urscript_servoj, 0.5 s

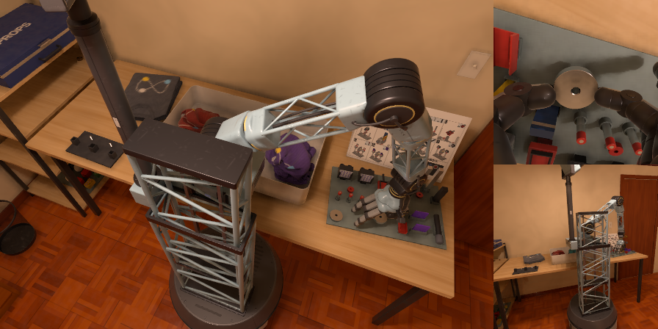R joints 86 50 18 109 -33 26 -154, 253 -586 53, 0 0 -100, -34 94 0, 41, tips 0 -34 158, 30 96 176, 0 31 161, -30 95 176. Torso joints 580. Base. Camera -507 -310 1181, 57 22 -79, 36 -93 0
servoj([1.4954, 0.8713, 0.3069, 1.9090, -0.5712, 0.4464, -2.6892])
rq_move(186)
set_thumb([0.000, -0.034, 0.158])
set_index([0.030, 0.096, 0.176])
set_middle([0.000, 0.031, 0.161])
set_ring([-0.030, 0.095, 0.176])
set_torso([0.580])
set_base([0.000, 0.000, 0.0000])

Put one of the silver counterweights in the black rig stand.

servoj([1.5347, 0.7952, 0.3572, 1.9282, -0.5415, 0.5111, -2.7166])
rq_move(210)
set_thumb([0.000, -0.025, 0.155])
set_index([0.030, 0.095, 0.176])
set_middle([0.000, 0.018, 0.155])
set_base([0.000, 0.000, 0.0001])
